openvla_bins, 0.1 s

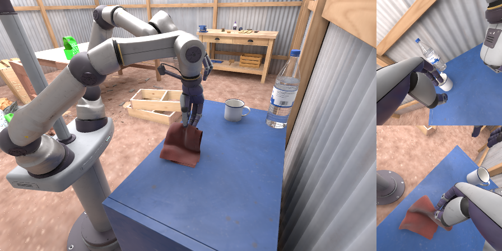R -7 -6 665, -16 98 12, 33 -7 94, 0, tips 18 49 134, 23 63 138, 6 60 137, -12 56 134. L 46 -202 788, 18 85 50, -96 3 29, 31, tips 17 -28 137, 25 -75 138, 5 -75 138, -14 -75 134. Camera 463, -2 -84 -54

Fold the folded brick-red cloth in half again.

132 130 141 129 128 127 0 128 128 128 128 128 128 128 128 128 128 128 128 128 128 128 128 128 128 73 128 128 128 128 128 128 128 128 128 128 128 128
